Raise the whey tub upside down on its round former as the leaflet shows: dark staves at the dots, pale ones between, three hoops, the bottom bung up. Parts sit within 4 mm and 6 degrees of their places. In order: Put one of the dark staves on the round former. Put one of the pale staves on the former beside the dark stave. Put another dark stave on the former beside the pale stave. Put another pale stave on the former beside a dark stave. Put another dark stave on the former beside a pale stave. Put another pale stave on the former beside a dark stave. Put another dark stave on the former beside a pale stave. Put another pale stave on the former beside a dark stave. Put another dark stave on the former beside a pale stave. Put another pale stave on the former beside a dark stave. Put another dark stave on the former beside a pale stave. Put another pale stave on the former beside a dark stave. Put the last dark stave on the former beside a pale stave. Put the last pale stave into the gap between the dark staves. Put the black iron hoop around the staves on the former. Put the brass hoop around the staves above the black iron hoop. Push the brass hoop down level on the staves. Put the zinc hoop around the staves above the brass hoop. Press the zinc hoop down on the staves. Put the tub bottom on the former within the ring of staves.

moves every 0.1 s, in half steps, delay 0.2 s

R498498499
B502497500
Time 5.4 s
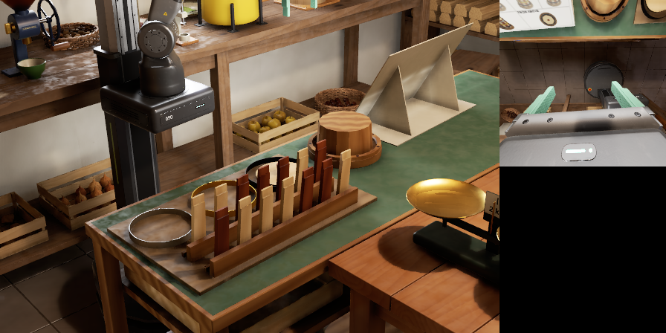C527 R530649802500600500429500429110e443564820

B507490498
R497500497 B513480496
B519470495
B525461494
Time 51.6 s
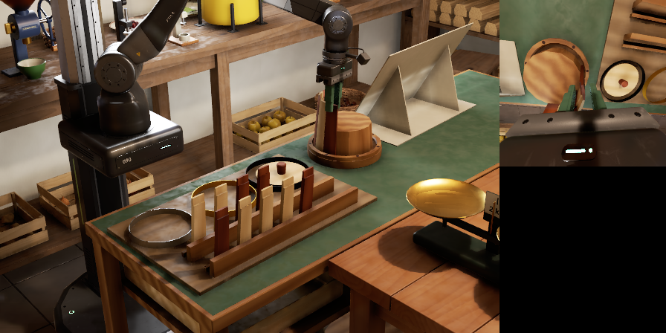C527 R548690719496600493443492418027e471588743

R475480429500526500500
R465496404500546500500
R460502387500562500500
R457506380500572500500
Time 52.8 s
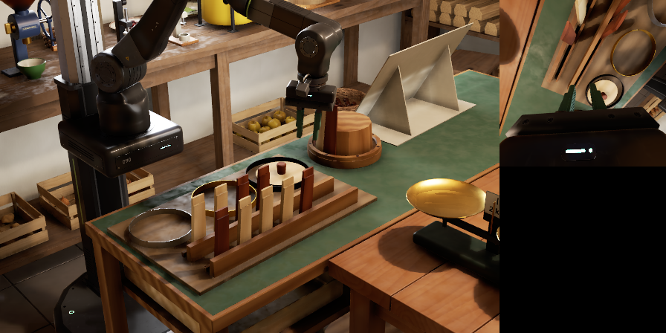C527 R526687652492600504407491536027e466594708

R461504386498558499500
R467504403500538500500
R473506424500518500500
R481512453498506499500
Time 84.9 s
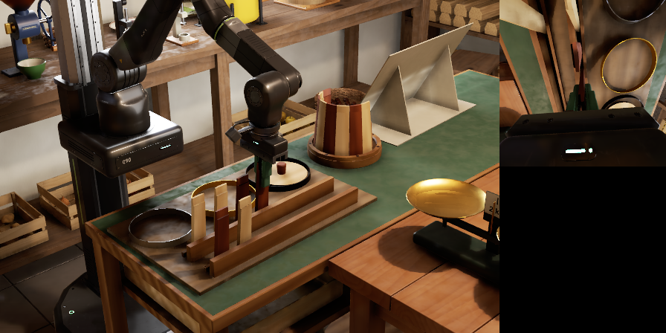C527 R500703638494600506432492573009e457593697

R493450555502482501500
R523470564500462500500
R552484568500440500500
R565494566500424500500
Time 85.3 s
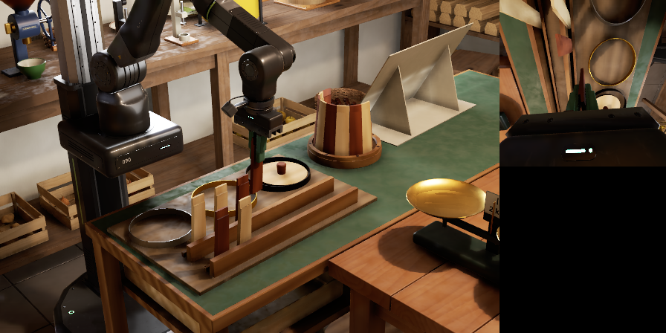C527 R500692649494600505422492562009e453585706

R565498562500414500500
R563498559500410500500
R564496558502410501500
R564496558502410501500
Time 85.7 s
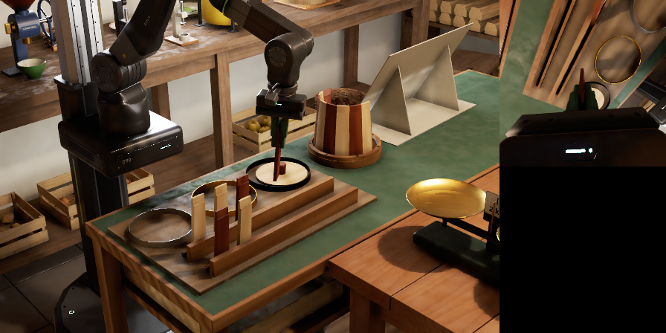C527 R514692662492600500400492505009e459585714

R564498558501410498500
R566498558501410498500
R566496558500410500500
R564496558500410500500
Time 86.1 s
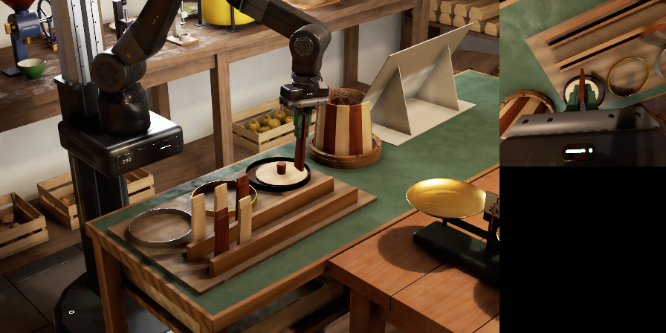C527 R528691675493600495419492442009e465587722

R563496559501410498500
R563498559501410498500
R566498558501410498500
R566496558500410500500
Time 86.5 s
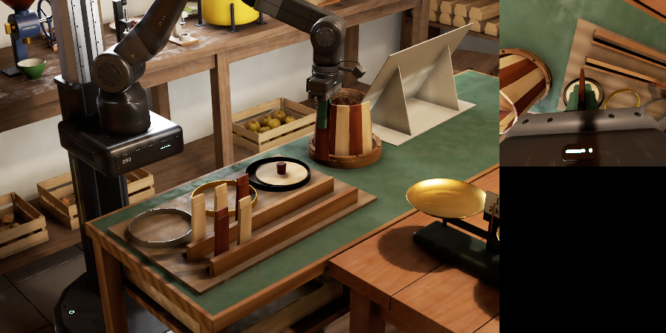C527 R543691688498600492473491404009e471589729

R565496560500410500500
R565496560500410500500
R565496560501410498500
R566496563503410499500
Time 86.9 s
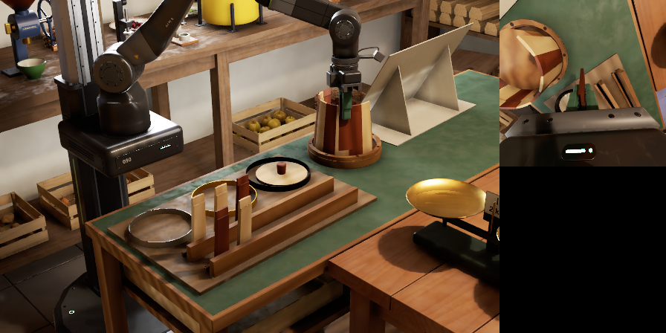C527 R558691700503600492539492408009e477594735

R568496565500414500500
R571498569500428500500
R569498568501444498500
R546502560501468498500
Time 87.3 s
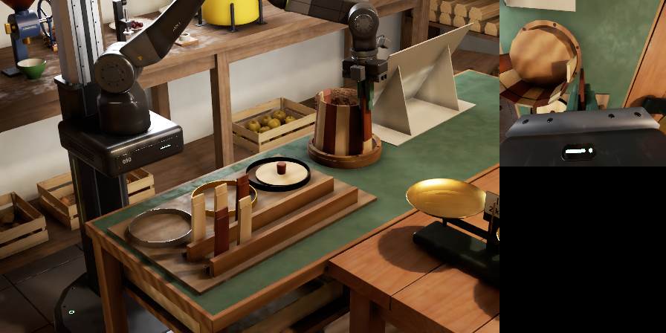C527 R573690715506600495585492448009e485602740

R518506549501488498500
R489510534501496498500
R473510520
R478506509
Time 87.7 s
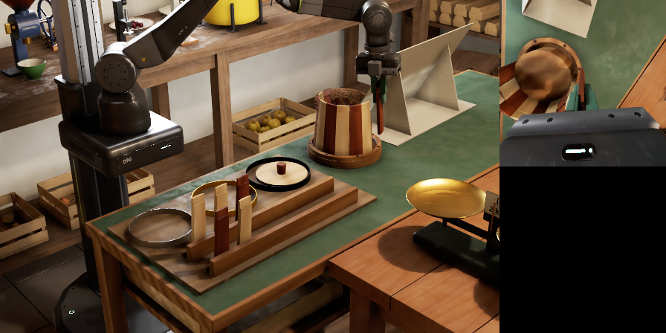C527 R579692725508600497592492462009e488605745

hold
hold
R496498501
hold
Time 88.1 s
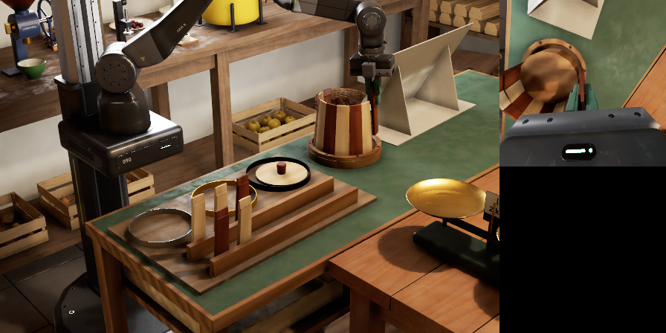C527 R577693726508600497592492462009e486603746

R496500501
R494516498
R492534499
R492540499
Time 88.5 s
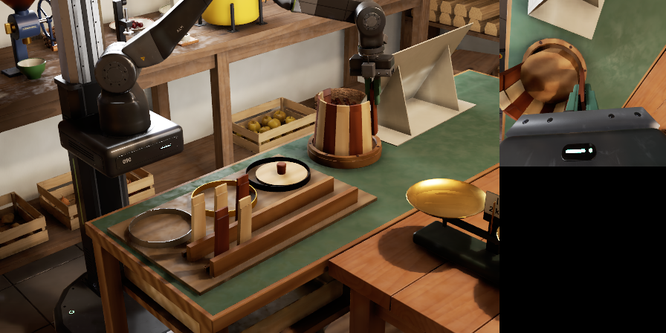C527 R576695726508600497592492462009e486604746

R493538502501500498500
R493530502
R496522501
R496514501
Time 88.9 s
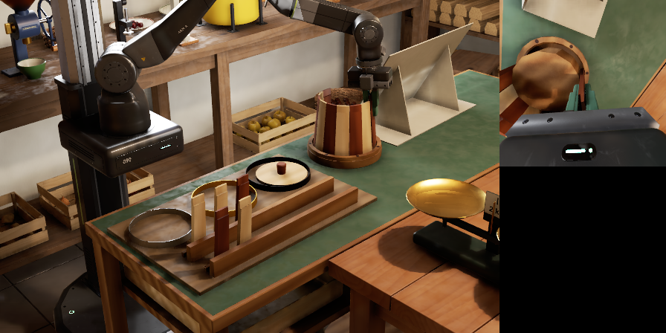C527 R575703726508600497592491462009e488605746

R497510501500500500518
hold
hold
hold
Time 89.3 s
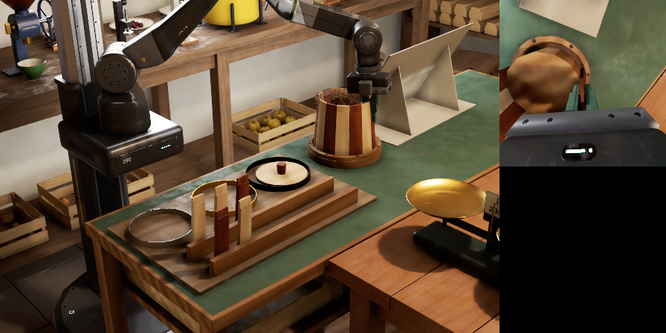C527 R575706727508600497592491462009e489607746

hold
hold
R496494499
R496480499
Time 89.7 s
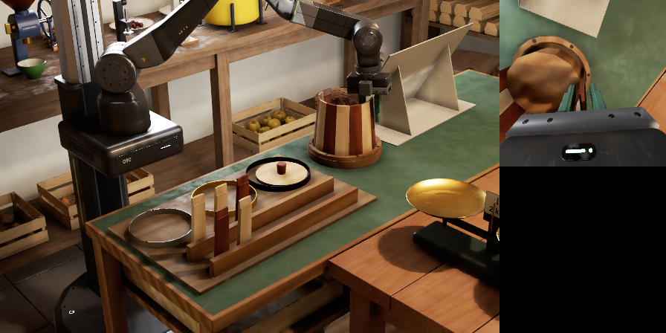C527 R575706727508600497592491462027e489607746

R494462500
R491434501
R484414496
R473414481
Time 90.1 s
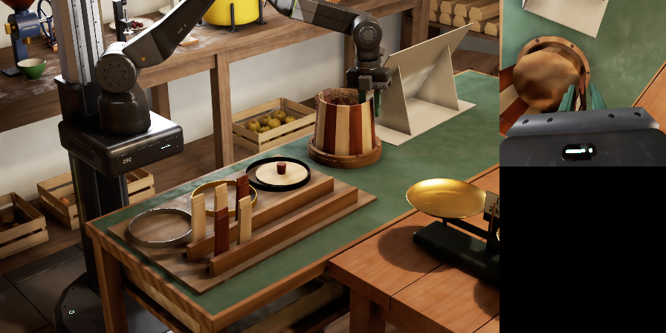C527 R574698727508600497592491462027e486603746

R459434461502502501500
R441460436501504503500
R427484416501506503500
R415496405501510504500
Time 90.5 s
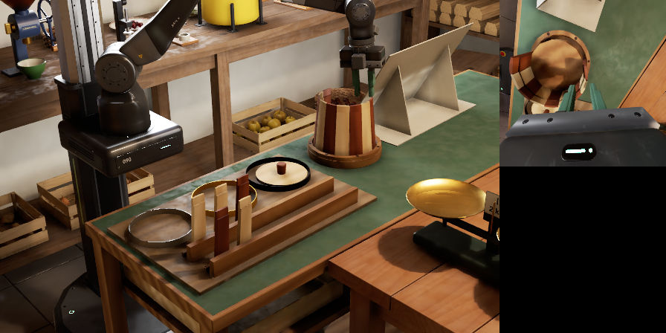C527 R566684719508600498592492461027e477593742

R412500402501512504500
R411502399502514505500
R411502399502514505500
R411502399502514505500
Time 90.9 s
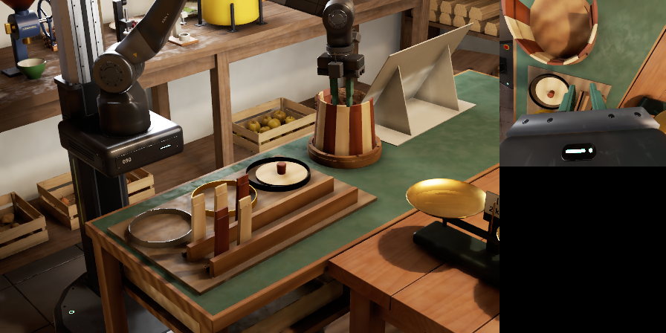C527 R551684700505600498589494454027e470588735

R411502399502514505500
R414502398502514505500
R411504399500514506500
R411504399501514504500
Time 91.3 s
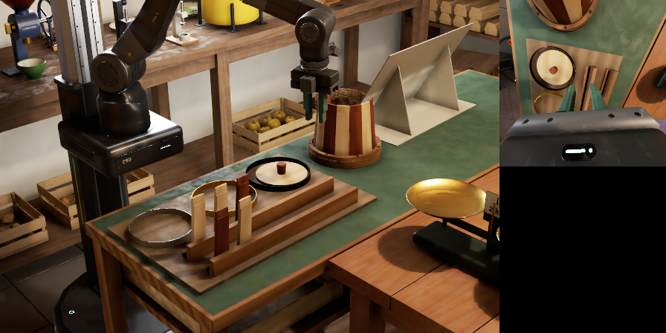C527 R530685675501600501583499444027e461584722

R411502399502514505500
R413502400502514505500
R413502400502512505500
R412502402502512505500
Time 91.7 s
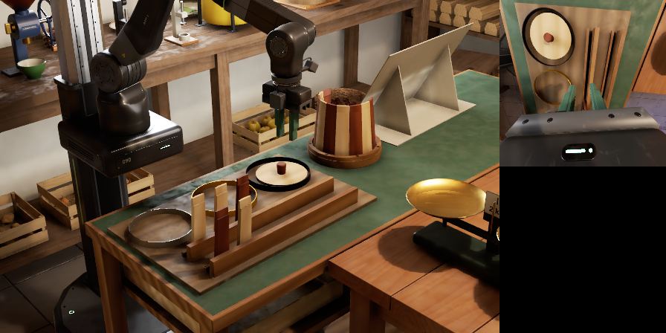C527 R511686653498600502576503436027e455584711

R412502402502514505500
R413502400503512503500
R415504401501510503500
R424504412501506503500
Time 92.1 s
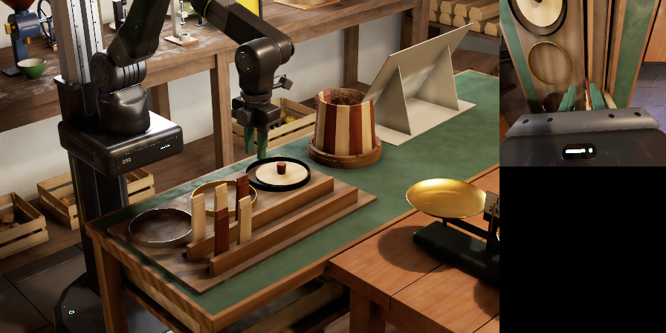C527 R493687632495600506570507429027e450587698

R437506428499504502500
R458512453
R475518476
R490512492
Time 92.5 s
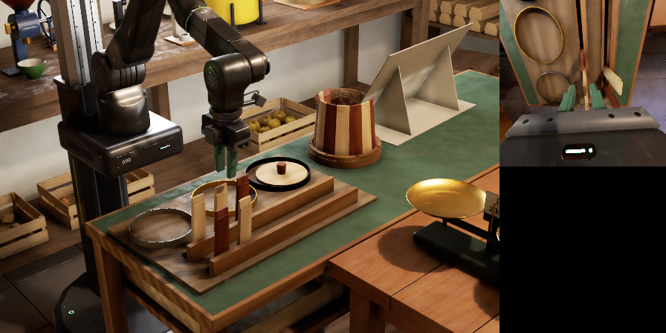C527 R479689616495600506567508427027e446591688

R496504501
hold
R499498502
R499502502
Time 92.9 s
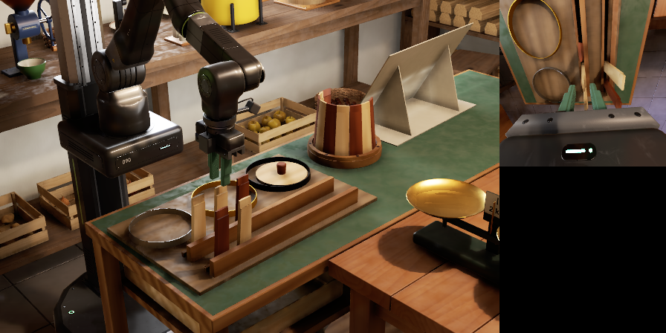C527 R478691614495600506567508427027e445592687

R499516502
R499536502
R498560506
R495574507
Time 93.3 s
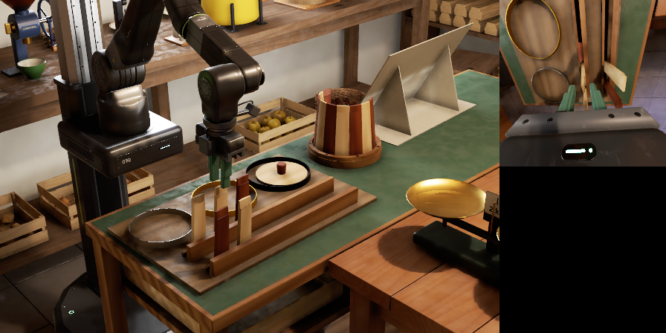C527 R478695614494600506567508427027e446593686

R496566505
R496548505500500500473
R497522503
hold
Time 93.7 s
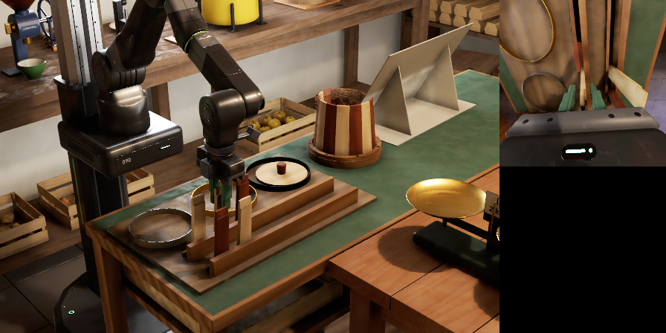C527 R477709615494600506567508427027e449598682

R499498502
hold
hold
R499496502
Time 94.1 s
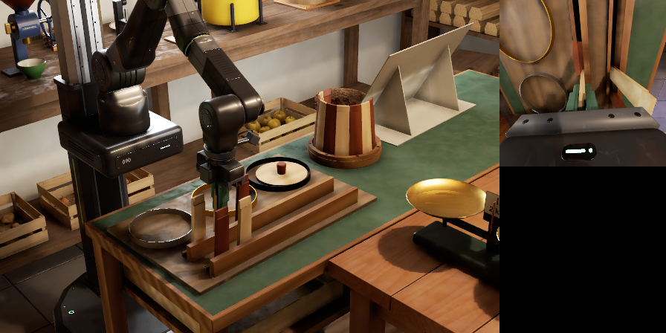C527 R477710615494600506567508427009e449599682

R499482502
R497464503
R489444513
R483434524
R482434543500502500500
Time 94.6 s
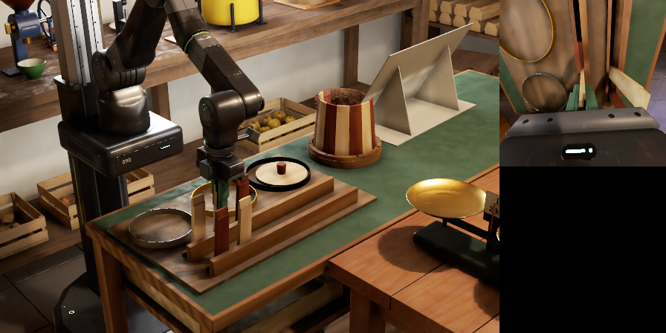C527 R477705616494600506567508427009e447595685

R491442559502506501500
R523452572502512501500
R556460580500520500500
R579462586500534500500
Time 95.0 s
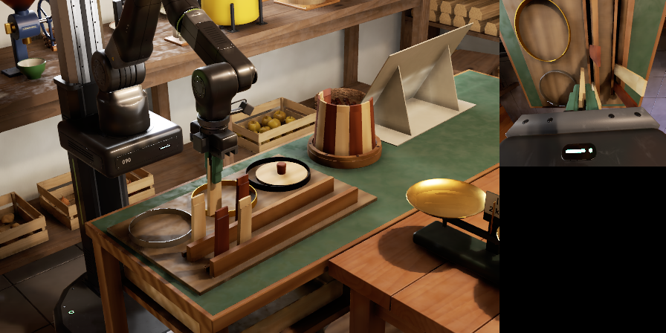C527 R474691625495600506565508424009e443585695

R588462590500544500500
R590462591500550500500
R590464593500554500500
R592462593501558498500
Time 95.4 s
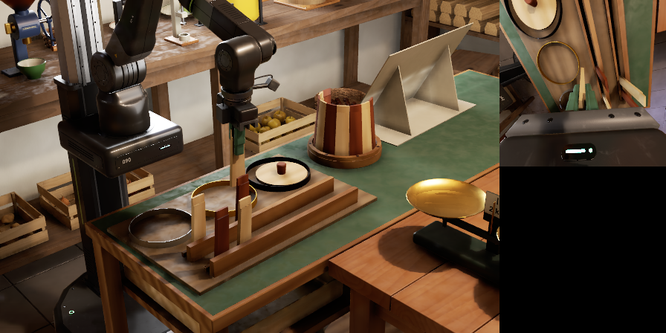C527 R489685641496600507547508412009e446581704

R592462591501558498500
R590462591503556499500
R590464591503556499500
R590464591501558498500
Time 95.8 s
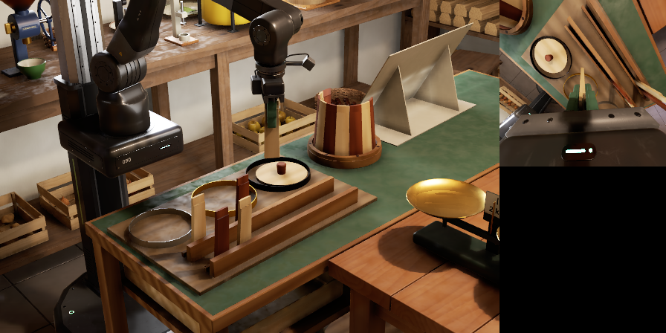C527 R511676664499600508502508400009e451579718

R590462591500558500500
R589462588500556500500
R589464588501556498500
R588464590501558498500
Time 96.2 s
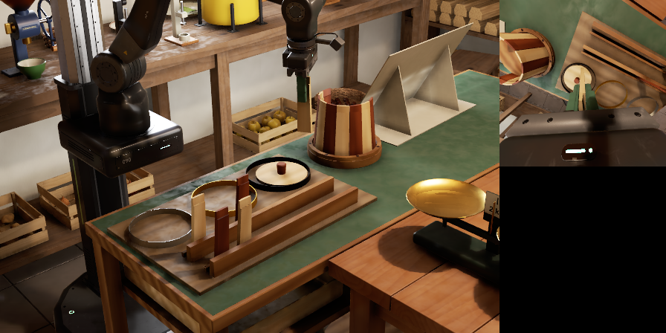C527 R529669681502600508465508407009e455579725

R588462590501558498500
R589462588501556498500
R589464588501556498500
R587472589500556500500
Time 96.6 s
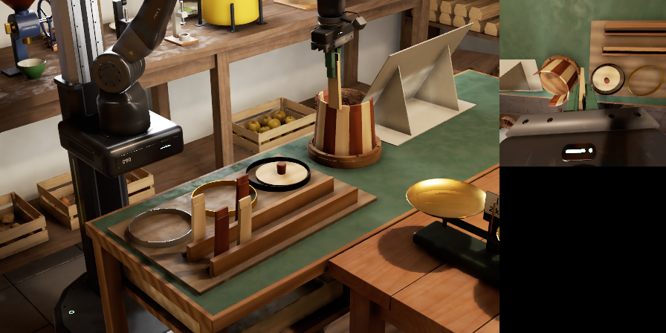C527 R551660702506600505426508433009e465584735

R585482589500554500500
R578506584501550498500
R567530578501544498500
R548558562501534498500
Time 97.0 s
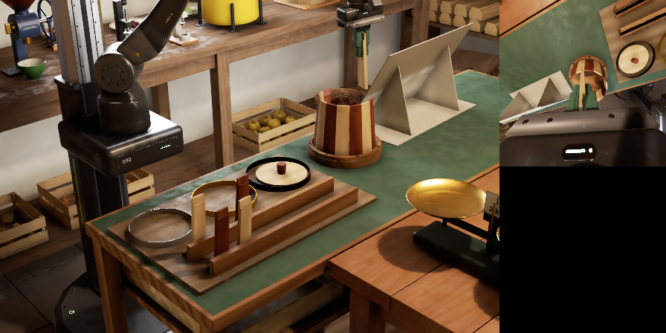C527 R571656721507600502406507468009e478594743

R528578545501526498500
R509590527501518498500
R498592516501510498500
R491590507500504500500
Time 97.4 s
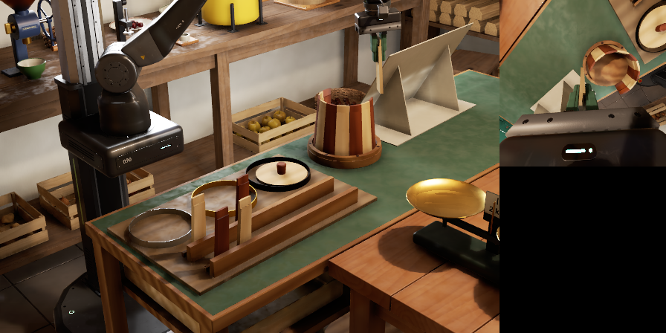C527 R580670734508600501401508491009e485601748

R487584502498502499500
R487566500
R489544500
R493520502
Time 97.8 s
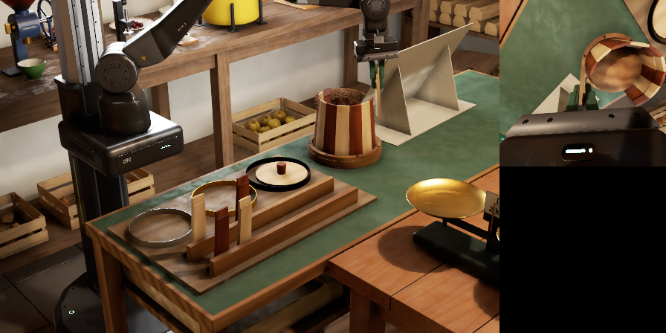C527 R579689735508600500400508495009e487604749

hold
hold
R496496499
R496500499
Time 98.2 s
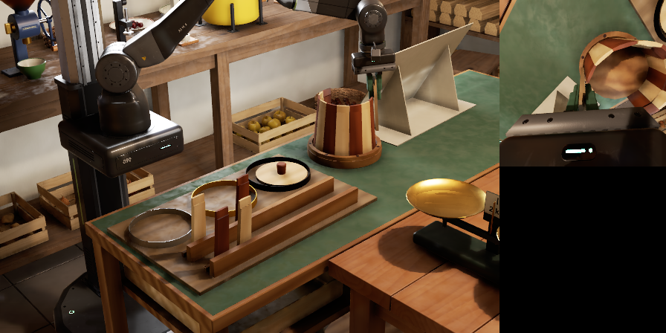C527 R578693735508600500400508495009e487604749

R494516500
R491532501502500501500
R490540503
R491538501
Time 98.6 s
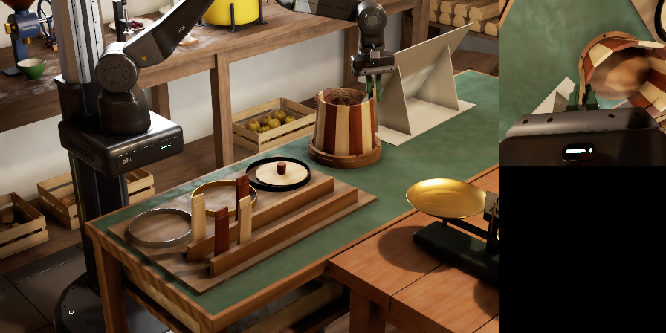C527 R577697735508600501400508495009e487605749

R494532500
R496524501
R497514501
R497508501501500498518
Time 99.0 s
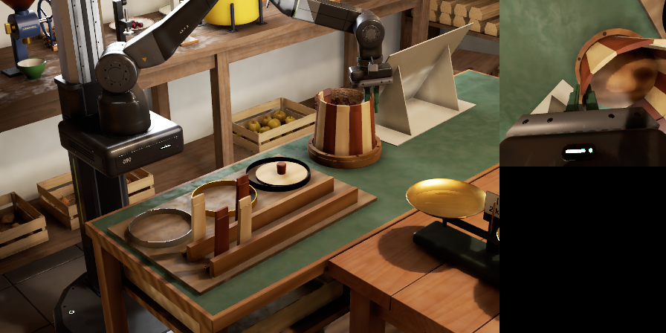C527 R577705735508600501400508495009e489607749

hold
hold
hold
R496494499
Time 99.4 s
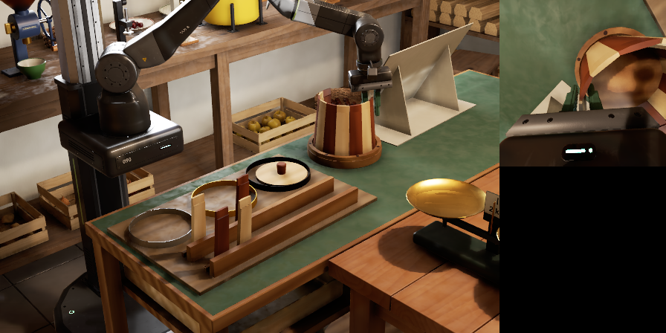C527 R577706735508600501400508495027e489607749

R496482501
R494464500
R492436499
R488418493
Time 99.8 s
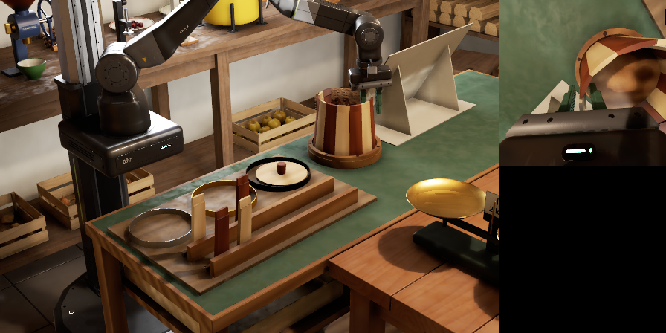C527 R576702735508600501401508495027e488605749

R477418481500498500500
R464432464500494500500
R449456441500482500500
R435478421499470502500
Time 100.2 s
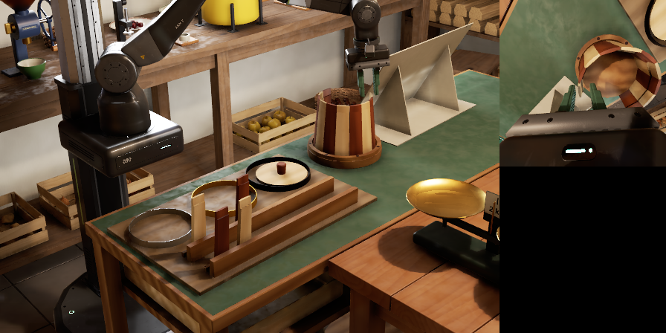C527 R573688733508600501401509493027e483599748

R427494409499452502500
R423502403500438500500
R419504400500432500500
R419502400500428500500
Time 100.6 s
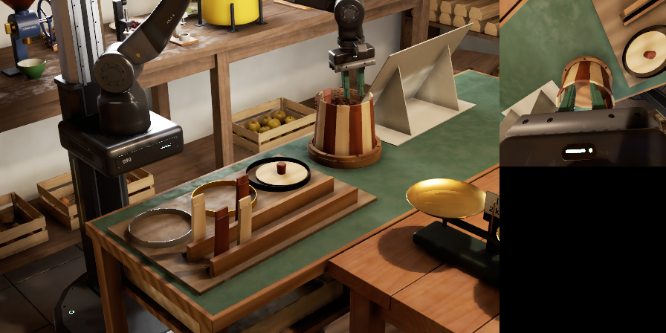C527 R557684712507600504409508460027e472589738

R421502403500426500500
R419502400500428500500
R419504400500428500500
R419504400498426499500
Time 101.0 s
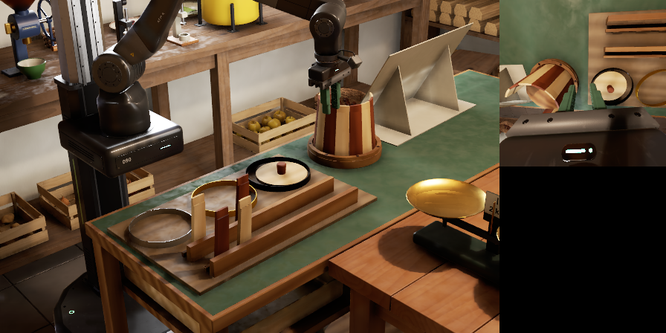C527 R541685691505600508442509419027e465585727

R419504400498426499500
R419502400500428500500
R419504400499428502500
R419504400498426499500
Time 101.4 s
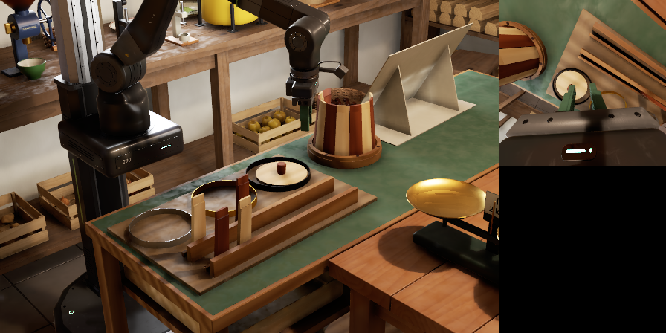C527 R524686669501600509492509401027e460585716

R419502400498426499500
R420502398498430499500
R422504399500438500500
R423506402499448502500
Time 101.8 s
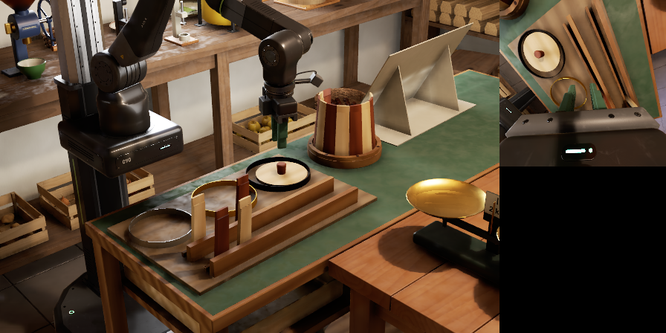C527 R507687647497600508544509411027e455586705

R432504413497464501500
R444506431498480499500
R463512455
R479518477
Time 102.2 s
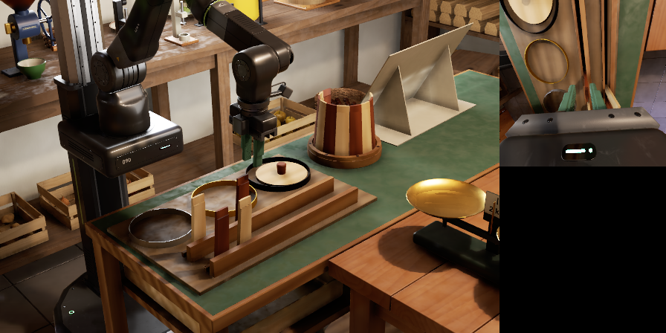C527 R493689628495600507567509427027e451590695

R490512492
hold
hold
hold
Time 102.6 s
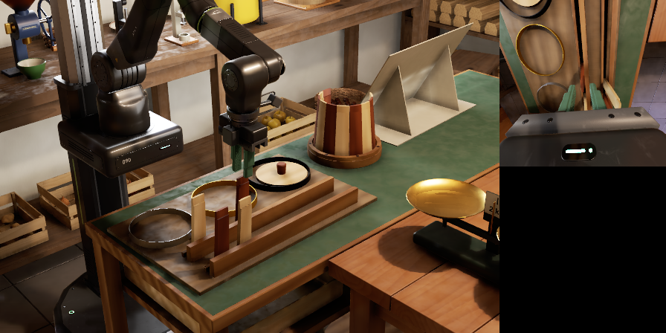C527 R490692625495600507568508427027e450591692

R500516506499500502500
R499536508
R497560508
R493572506
R493566506
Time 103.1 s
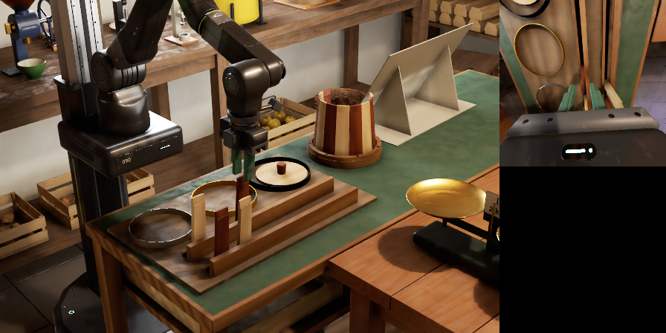C527 R490697626494600506568509427027e452593691

R496546505498500499473
R497522503
R499506502
hold
